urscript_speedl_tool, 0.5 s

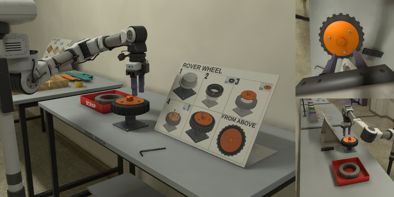R -40 287 1215, 1 100 0, 42 -1 91, 50. Base. Camera 438, 0 25 97, 100 0 0

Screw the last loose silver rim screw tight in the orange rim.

speedl(in_tool([0.068, -0.002, -0.106, 0.00, 0.00, 0.00]), a=5)
rq_move(140)
set_base([0.000, 0.000, 0.000])
